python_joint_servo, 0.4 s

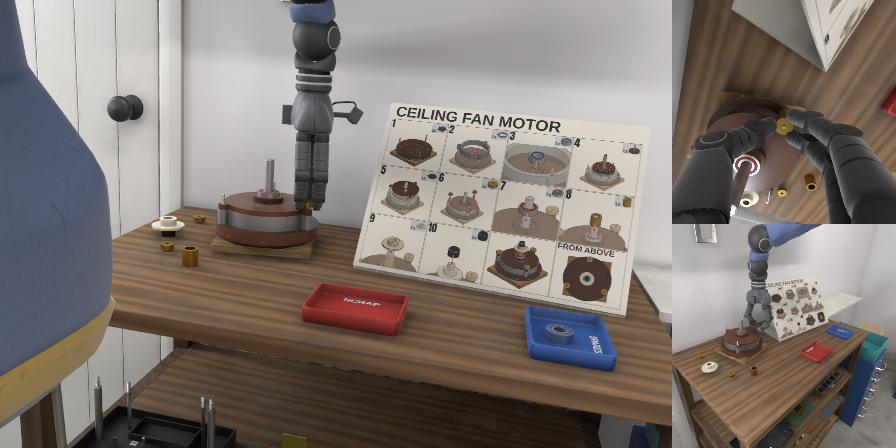R joints 113 18 -128 92 -59 20 -41, 833 -88 103, 0 0 -100, -92 -39 0, 11, tips 0 -21 176, 15 13 178, -15 13 177. Torso joints 683. Base. Camera -189 -428 350, 93 26 -26, 29 -96 7
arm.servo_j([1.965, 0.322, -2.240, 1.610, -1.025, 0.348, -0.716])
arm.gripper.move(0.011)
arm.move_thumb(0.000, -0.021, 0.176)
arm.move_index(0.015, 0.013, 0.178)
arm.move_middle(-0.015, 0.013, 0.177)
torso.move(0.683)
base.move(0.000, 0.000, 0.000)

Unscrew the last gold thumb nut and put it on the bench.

arm.servo_j([2.040, 0.265, -2.374, 1.628, -0.885, 0.409, -1.477])
arm.gripper.move(0.000)
arm.move_thumb(0.000, -0.011, 0.172)
arm.move_index(0.015, 0.005, 0.175)
arm.move_middle(-0.015, 0.005, 0.174)
torso.move(0.682)
